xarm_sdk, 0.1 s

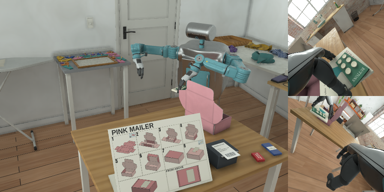R 499 -328 140, 1 0 -100, 70 71 0, 38, tips 16 10 114, 15 82 114, 6 44 74. L 516 44 127, 2 -2 -100, -95 32 -2, 96, tips 15 18 121, 22 -108 123, 4 -108 124. Base. Camera 2049 661 801, -78 -48 -41, -53 85 1
right.set_servo_cartesian([498.7, -328.1, 140.1, 179.8, 0.2, 135.4])
right.set_gripper_position(334)
right.move_thumb(15.6, 10.4, 113.8)
right.move_index(15.4, 82.4, 114.4)
right.move_middle(6.4, 43.9, 73.9)
left.set_servo_cartesian([516.5, 44.4, 126.9, -178.8, -0.5, -108.7])
left.set_gripper_position(850)
left.move_thumb(15.1, 18.2, 120.6)
left.move_index(21.6, -107.7, 123.3)
left.move_middle(3.7, -107.8, 124.4)
base.move(0.0, 0.0, 0.0)

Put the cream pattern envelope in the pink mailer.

right.set_servo_cartesian([499.2, -328.1, 140.1, 179.9, 0.2, 135.4])
right.move_thumb(15.5, 10.3, 113.8)
right.move_index(15.4, 82.2, 114.3)
right.move_middle(6.4, 43.9, 74.0)
left.set_servo_cartesian([516.7, 44.2, 127.2, -178.8, -0.6, -108.7])
left.move_thumb(14.7, 4.5, 124.5)
left.move_index(21.0, -98.0, 126.0)
left.move_middle(3.7, -102.0, 125.1)
base.move(-8.4, 15.8, -0.9)
